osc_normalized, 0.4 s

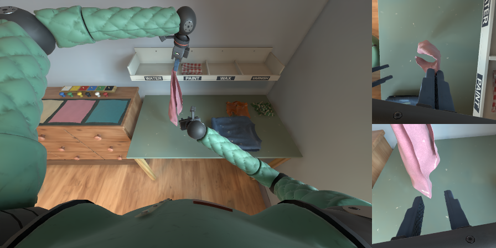R 631 2 1032, 78 24 -57, 29 -96 -1, 33. L 778 54 1279, 10 24 -97, 98 -18 5, 2. Base. Head 0 52. Camera 139 0 1620, 61 0 -79, 0 -100 0

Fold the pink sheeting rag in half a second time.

[0.276, 0.025, -0.058, 0.010, -0.052, -0.055, 0.53, 0.002, 0.001, -0.001, 0.000, 0.000, 0.000, 1.00, 0.000, 0.000, 0.000, 0.000, 0.000]
